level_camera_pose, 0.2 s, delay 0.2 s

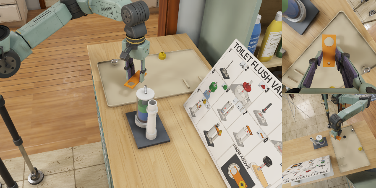R -14 623 807, 1 100 0, -86 1 51, 37. Base. Camera 1565, 0 66 75, 100 -1 0
R497656452501600500414501551037 B500500500

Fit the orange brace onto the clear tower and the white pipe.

R499636439501600500403500525029
